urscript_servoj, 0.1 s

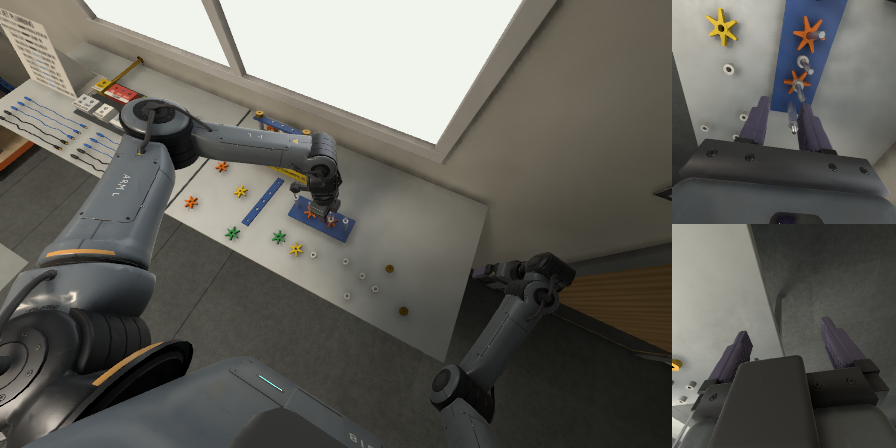R joints 19 5 15 81 -2 -100 -15, 526 -384 101, 0 0 -100, 0 -100 0, 94. L joints 83 37 -105 98 -71 -9 61, 465 197 159, 0 0 -100, 100 1 0, 39. Torso joints 542. Base. Head 28 69. Camera 210 26 849, 32 17 -93, 46 -89 0
servoj([0.3330, 0.0897, 0.2695, 1.4059, -0.0269, -1.7505, -0.2572]) # right
rq_move(0) # right
servoj([1.4420, 0.6474, -1.8362, 1.7072, -1.2413, -0.1506, 1.0626]) # left
rq_move(149) # left
set_torso([0.542])
set_base([0.000, 0.000, 0.0000])
set_head([0.4817, 1.1999])

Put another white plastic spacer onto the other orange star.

servoj([1.3794, 0.6774, -1.8536, 1.7971, -1.2088, -0.2323, 1.1121]) # left
set_base([0.000, 0.000, -0.0001])
